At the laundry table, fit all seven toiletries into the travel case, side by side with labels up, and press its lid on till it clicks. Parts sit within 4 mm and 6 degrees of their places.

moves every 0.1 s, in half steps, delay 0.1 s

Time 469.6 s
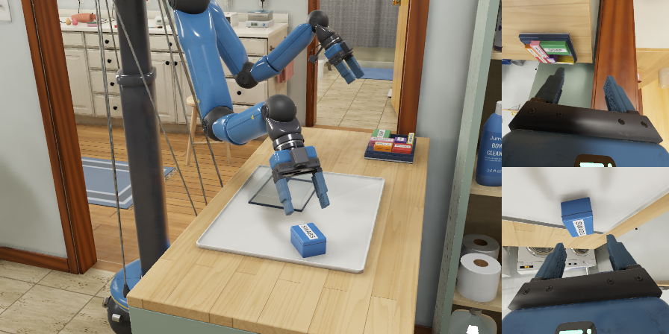C523 R527628500522574437595500532072e477612603 L586604690554577465555500584070e495609731

R499500495500502500504
hold
hold
R500500500500500500497
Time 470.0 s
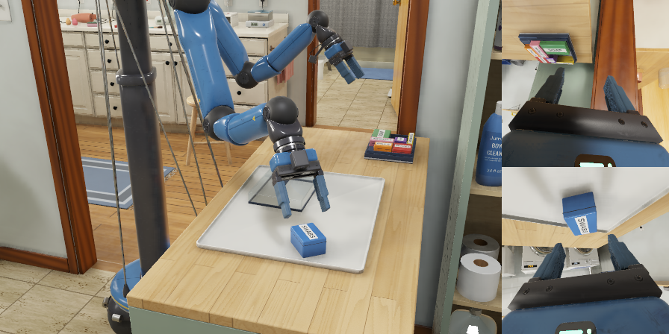C523 R527628498521574436595500530076e477612601 L586605690554577465555500584070e495609731

hold
hold
hold
R500510496
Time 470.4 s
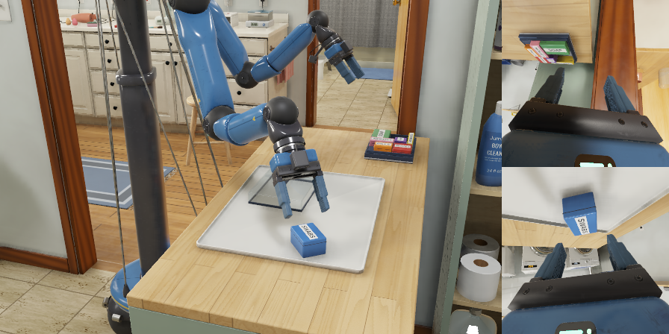C523 R527628498521574436595500530073e477612601 L586605690554577465555500584070e495609731

R501524491
R503530488
R503532488
R504528489
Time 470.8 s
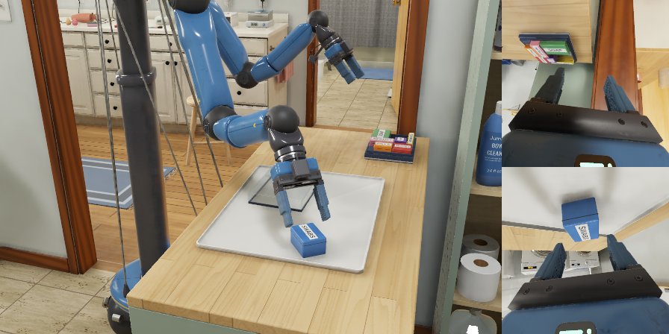C523 R527633496521574436595500530073e477611601 L586605690554577465555500584070e495609731

R503522490
hold
R500502500
hold
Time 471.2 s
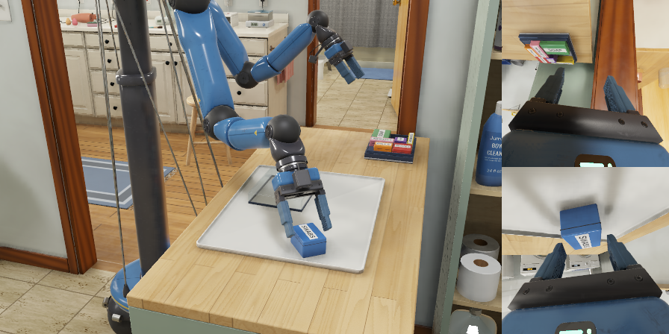C523 R528637495520574436595500530073e478611600 L586605690554577465555500584070e495609731

R499500502500500500462
hold
hold
hold
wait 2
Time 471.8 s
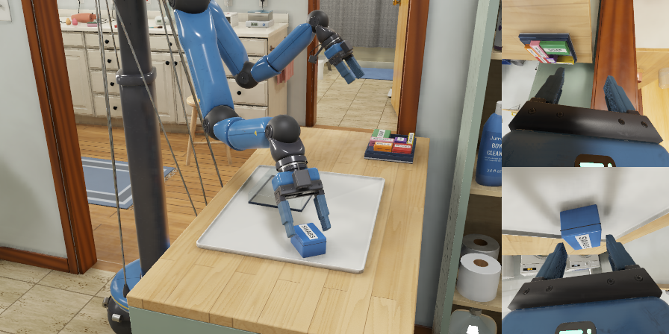C523 R528637495521574436595500530062e478611601 L586605690554577465555500584070e495609731

hold
hold
R500488500500498500500
R502470501500492500500
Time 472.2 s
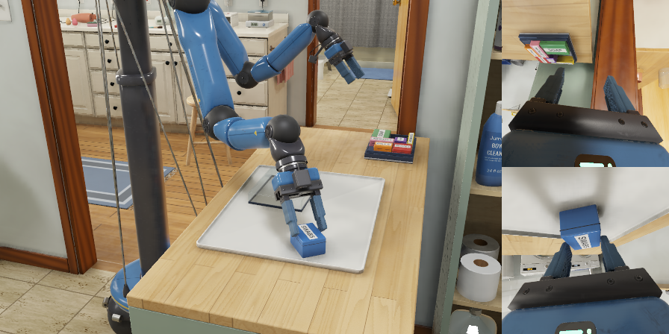C523 R528637495520574436595500530052e478611601 L586605690554577465555500584070e495609731

R508450510500484500500
R520436528500478500500
R534444553500472500500
R547468574500468500500
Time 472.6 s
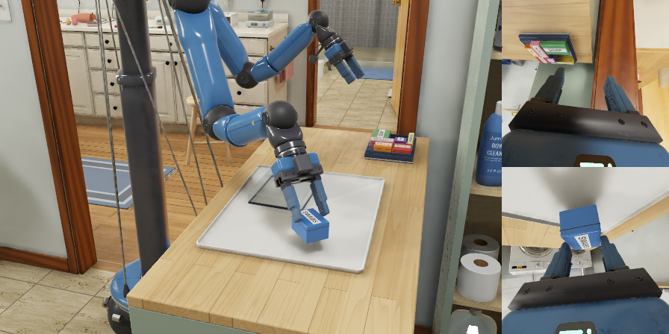C523 R530627498527574438591500541052e478611600 L586605690554577465555500584070e495609731

R553488583500466500500
R554498585500464500500
R552500584500464500500
R550500581501464498500
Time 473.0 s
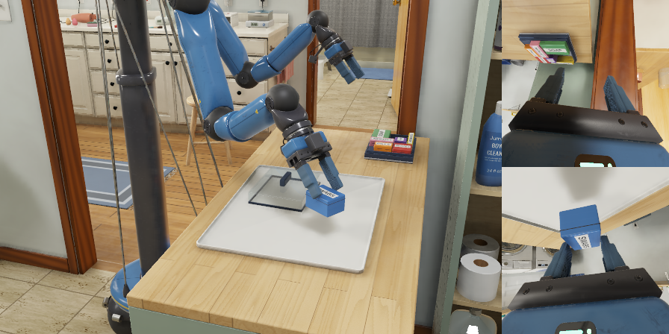C523 R541623515542574447578501562052e477614607 L586605690554577465555500584070e495609731

R548502580501462498500
R548500577500462500500
R546500576502464501500
R544500575502464501500
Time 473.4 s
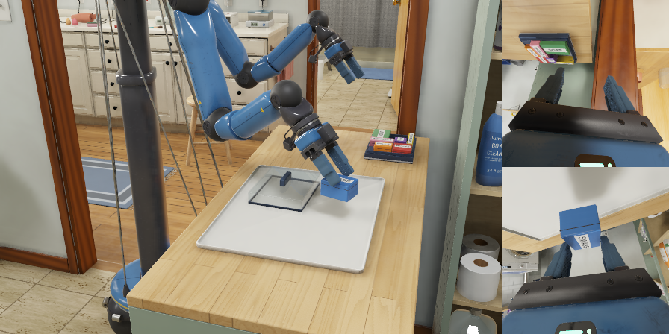C523 R552623532555574461558501582052e476616612 L586604690554577465555500584070e495609731

R542500574500464500500
R541500573501464498500
R542500571501464498500
R542500571500464500500
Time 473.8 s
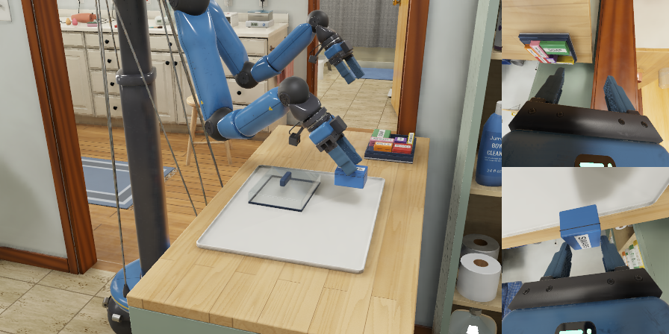C523 R561623549563574477533500594052e477617615 L586605690554577465555500584070e495609731

R540500570500466500500
R537498571500466500500
R537498571502464501500
R537500571503464499500
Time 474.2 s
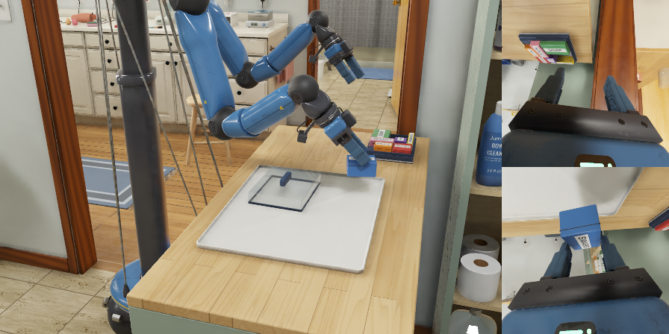C523 R570623565567574495507501600052e479616617 L586605690554577465555500584070e495609731

R537500571501464498500
R537498571500464500500
R537498571500464500500
R537498571500466500500
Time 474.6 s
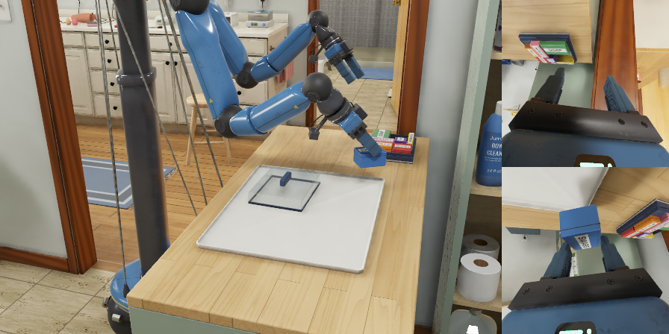C523 R579623581566574514479500598052e484615617 L586605690554577465555500584070e495609731

R536498572500464500500
R536500572500464500500
R536498572500464500500
R537498575500464500500
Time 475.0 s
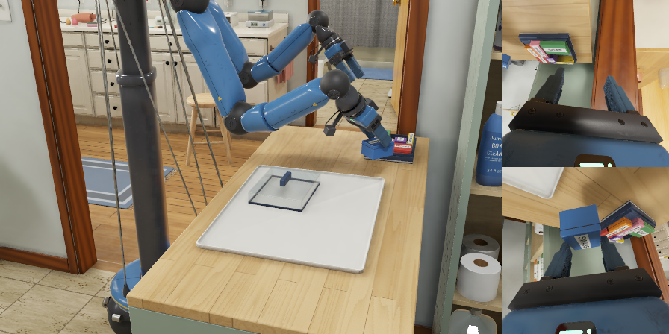C523 R586623595561574529456500590052e491613617 L586605690554577465555500584070e495609731

R539498576501466498500
R538498578501466498500
R539498579500464500500
R540500582500464500500
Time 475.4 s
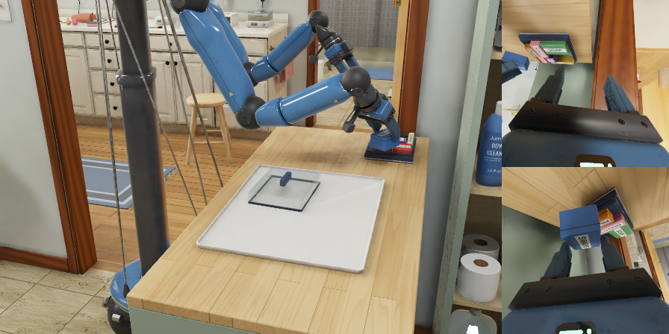C523 R596623614549574546431500573052e499609618 L586605690554577465555500584070e495609731

R542498585500466500500
R544498586500466500500
R544498586500466500500
R543500584500470500500
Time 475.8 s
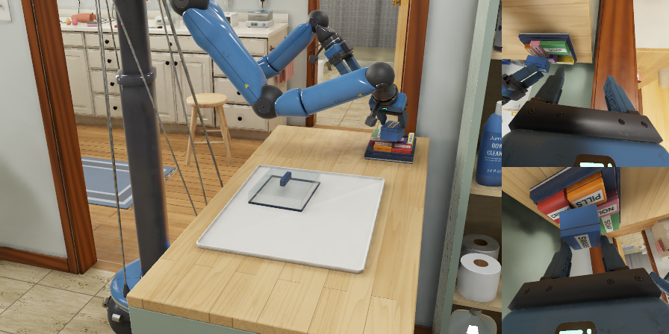C523 R606623633534574558414500551052e512601621 L586605690554577465555500584070e495609731

R536502570500478500500
R524504549500484500500
R513504526500490500500
R504502509
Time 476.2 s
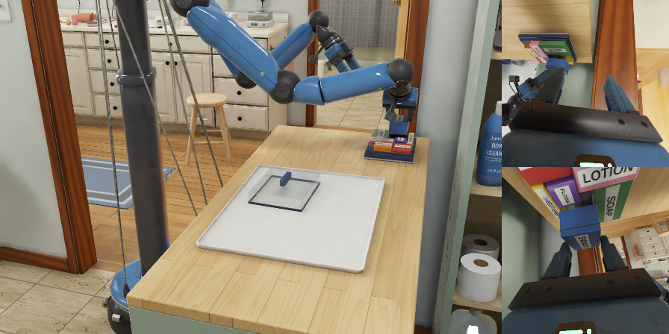C523 R614624648522574563406500534052e523592626 L586605690554577465555500584070e495609731

hold
hold
hold
R501504498
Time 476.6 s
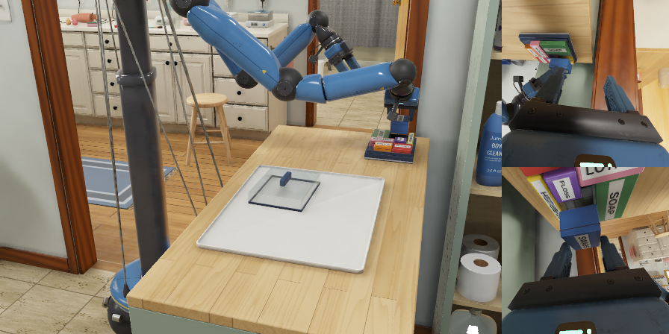C523 R614625649521574564405500532052e524591626 L586605690554577465555500584070e495609731

R501510498499502497500
R500518500
R500524500500500500500
R500520500
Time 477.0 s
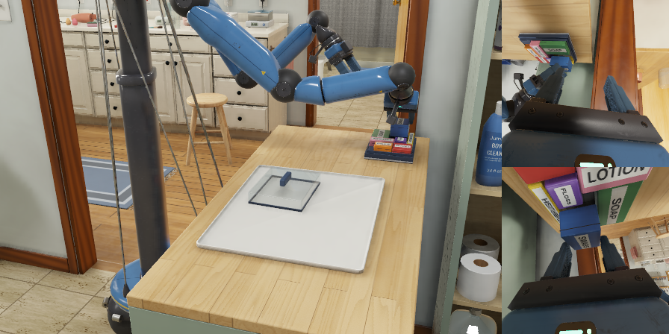C523 R614628649523574563406501533052e523592626 L586605690554577465555500584070e495609731

R500514500
R500514500
R500516500
R498516499
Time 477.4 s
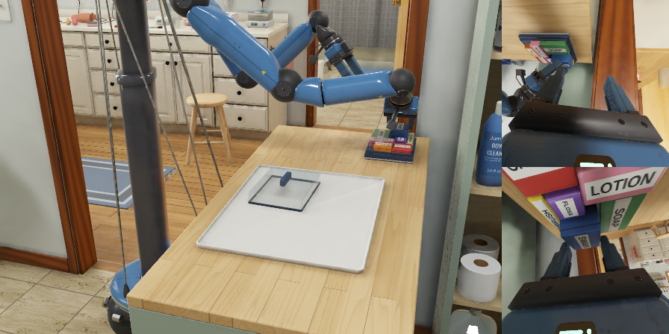C523 R615632649522574564406500533052e523592626 L586605690554577465555500584070e495609731

R498516499
R500514500
R500508500
R500504500
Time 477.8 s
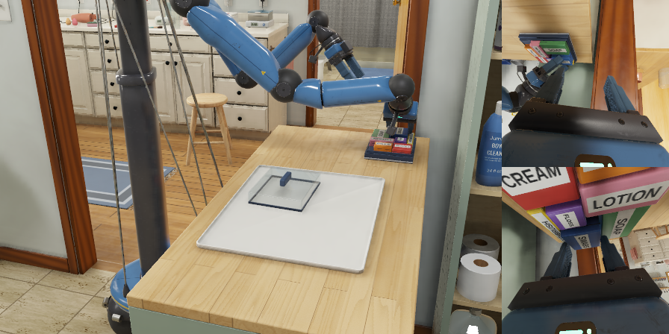C523 R615635649522574564406500533052e523592626 L586605690554577465555500584070e495609731

R497502501
hold
R500500500
hold
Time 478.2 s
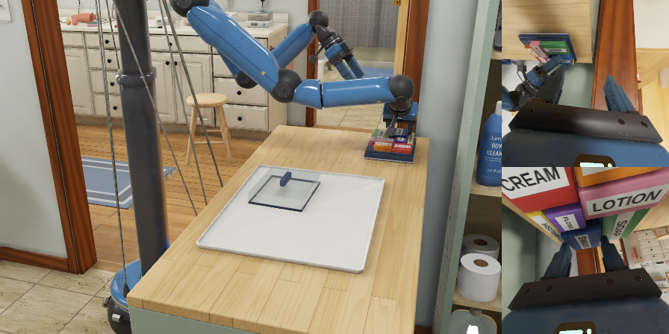C523 R614636649522574563406500533052e523592626 L586605690554577465555500584070e495609731

hold
R500498500500500500515
R498498499500500500507
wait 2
R500500500
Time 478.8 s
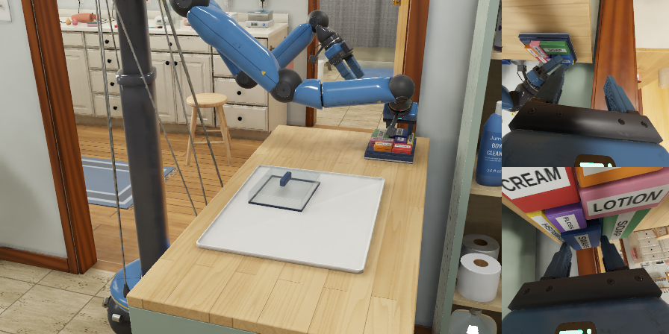C523 R615636649522574564405500533052e523592626 L586605690554577465555500584070e495609731

hold
hold
hold
R500494500 L500496500
R500484500e498490499 L500484500e502488501
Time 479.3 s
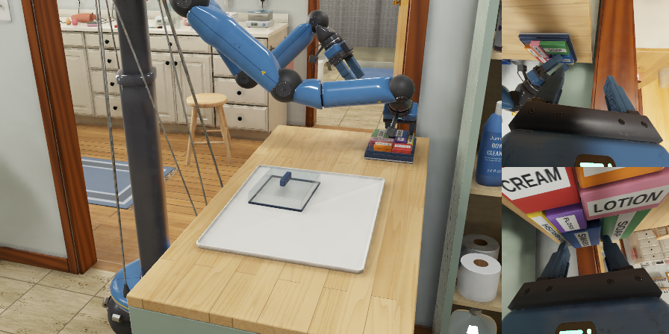C523 R615636649522574563406500533059e523592626 L586605690554577465555500584070e495609731

R498468499e498472499 L500468500e500470500
R497456501e498460499 L497454501e500458500
R497448501e500458500 L497448501e504454498
R499450502e500460500 L500450500e505456499
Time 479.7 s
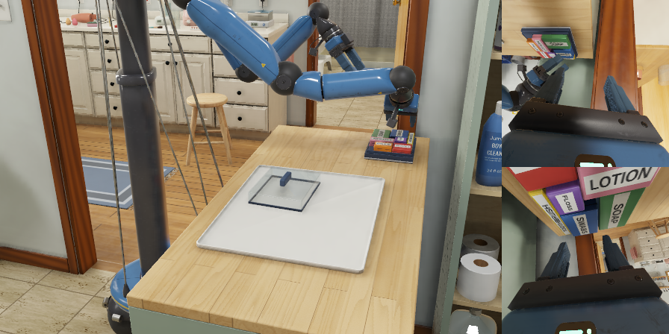C523 R615628649522574564406500533059e523587626 L586597690554577465555500584070e495603731

R500458500e500460500 L500458500e503460499
R500464500e500462500 L500464500e497462501
R500462500e500460500 L500464500e497462501
R500458500e500460500 L500460500e500460500
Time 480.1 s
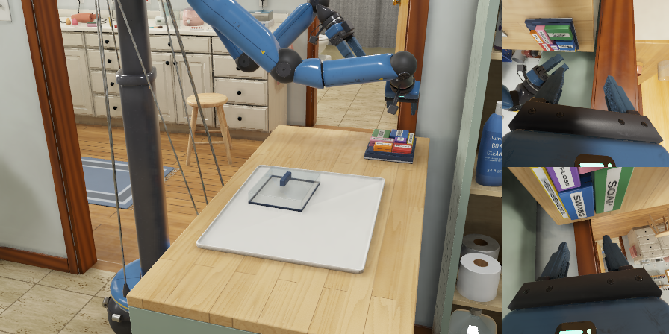C523 R614618649522574563406500533059e523578626 L586587690554577465555500584070e496594730

R500460500e500460500 L497460501e500460500
R500468500e500460500 L497468501e495464501
R500484500e498472499 L500484500e492476502
hold
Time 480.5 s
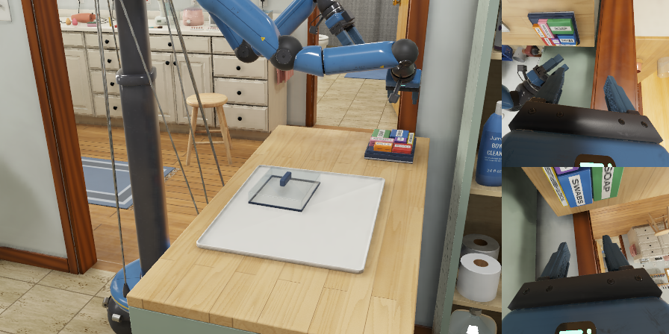C523 R615611649522574563406500533059e523569626 L586580690554577465555500584070e495585731

L500500500
R500498500
hold
hold
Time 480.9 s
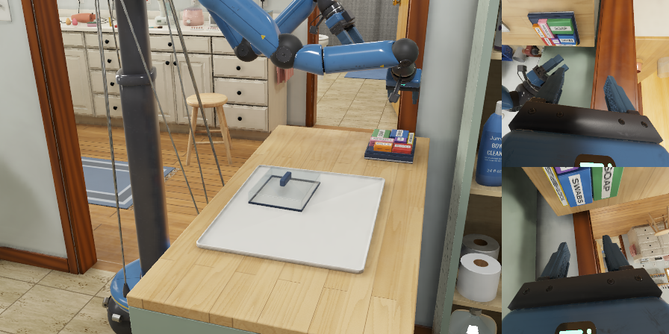C523 R615611649522574563406500533059e523568626 L586580690554577465555500584070e495584731

R491500495500504500500
R483502485500512500503
R471504474500522500500
R465506465500530500497
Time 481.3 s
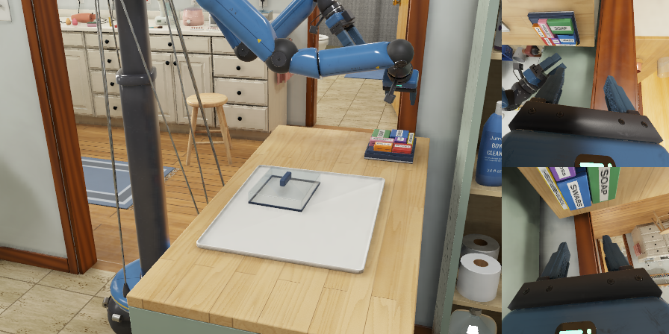C523 R612611647526574562408500539059e520571626 L586580690554577465555500584070e495584731

R460508462500534500500
R460506462500536500493
R463506464500536500500
R466508464499536502495
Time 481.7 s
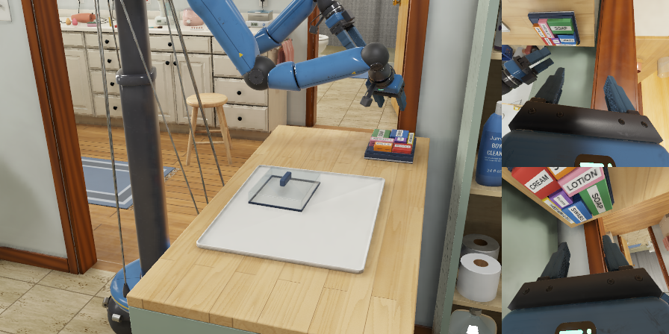C523 R603613639542574552421501562055e505583627 L586580690554577465555500584070e495584731

R466508466499536502500
R468506467499536502500
R466506466499536502500
R466506466500534500500
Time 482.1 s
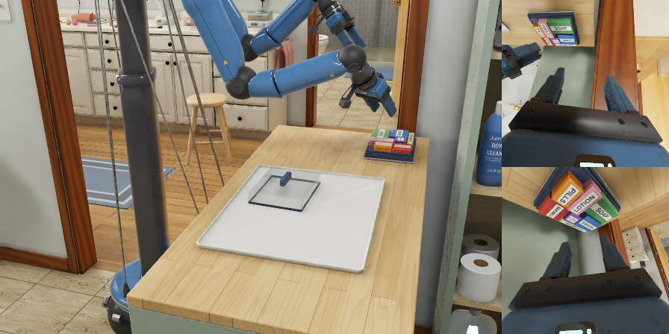C523 R596614631554575538442500581053e491590629 L586580690554577465555500584070e495584731

R468506467500534500500
R470506468499536502503
R470506468499536502500
R469506470499536502497
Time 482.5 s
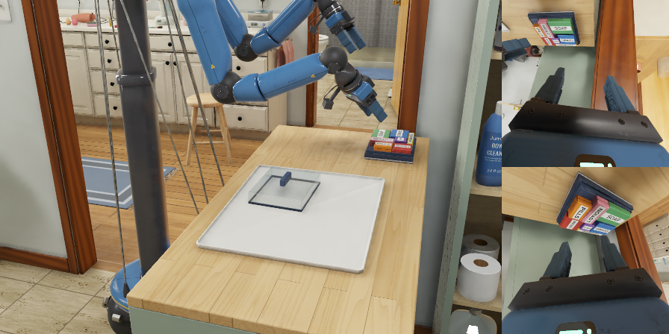C523 R589616623561576522466500594053e481594631 L586580690554577465555500584070e495584731

R467506469500536500500
R467504469500536500493
R468504467499536502500
R470506468499536502495
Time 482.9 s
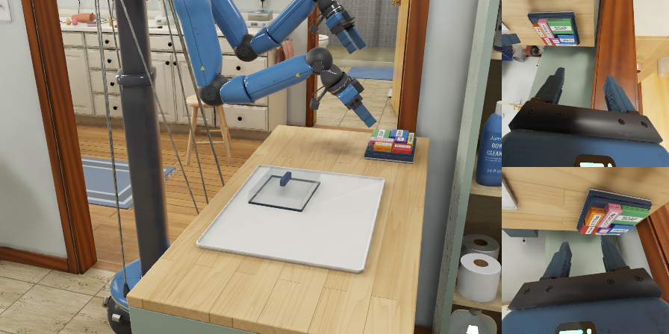C523 R582617616565576504493500600049e471596634 L586580690554577465555500584070e495584731

R469506470499536502500
R467506469499536502500
R467504469500536500500
R466506471500536500500
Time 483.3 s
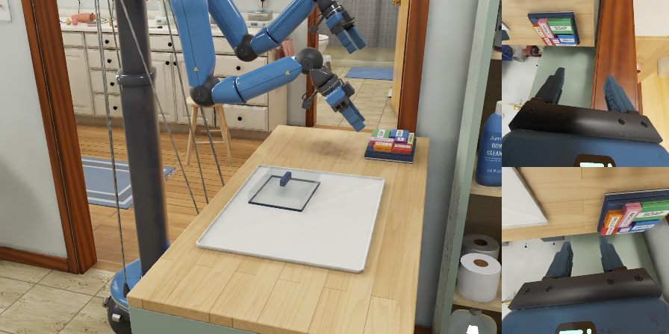C523 R575618609563577486521500598048e465597636 L586580690554577465555500584070e495584731

R467504469499536502500
R467506469501536503503
R466506471502536501500
R466506471500536500497
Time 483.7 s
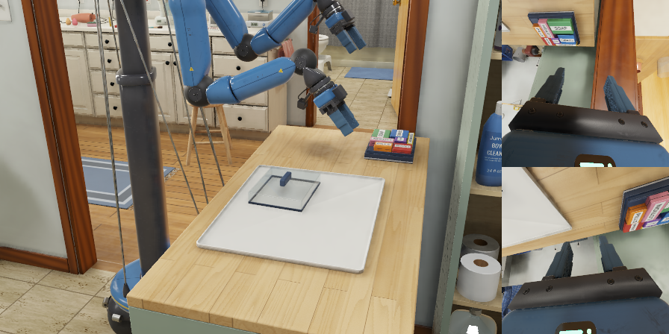C523 R568619603557577472544500590048e460597638 L586580690554577465555500584070e495584731

R464504470499536502500
R464504470499536502496
R463504471500536500500
R463506471502536501492
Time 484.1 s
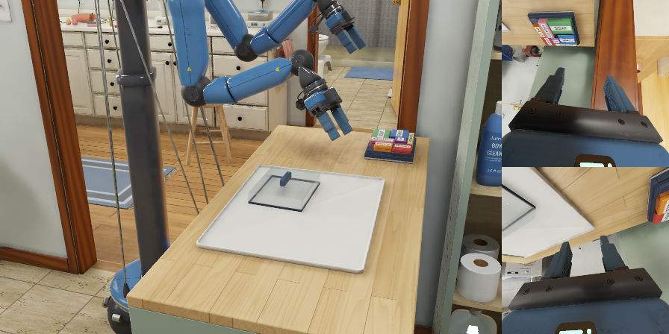C523 R559621596545578456570500571046e458598638 L586580690554577465555500584070e495584731

R463506471502536501500
R462506470501538503500
R462506470501538503500
R462504470500536500500
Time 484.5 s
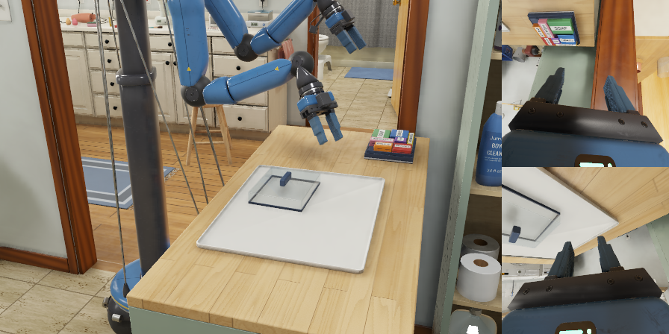C523 R551622589530579446587500549043e458598638 L586580690554577465555500584070e495584731

R459504471500536500503
R459506471502536501497
R460506469502536501500
R458506468500536500493
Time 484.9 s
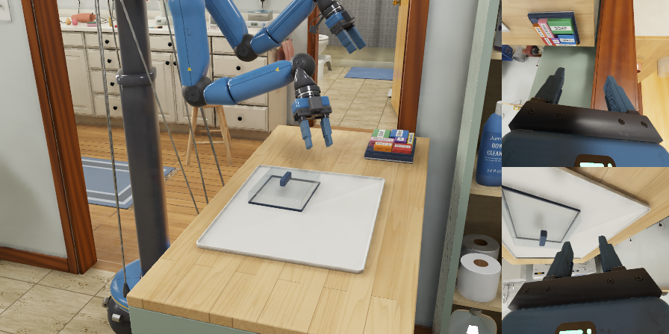C523 R542624583514579440597500523046e459597638 L586580690554577465555500584070e495584731

R456506469500536500500
R455506471502536501492
R454506468502536501500
R452506467500536500500
